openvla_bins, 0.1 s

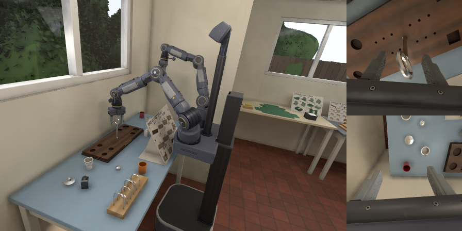R -93 -373 1594, -12 92 37, -21 34 -92, 77. L -405 54 1269, -11 92 37, 75 -16 64, 62. Base. Camera 721, 11 -92 -37

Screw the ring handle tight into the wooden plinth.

128 128 128 128 128 128 179 128 128 129 131 105 118 143 128 128 128
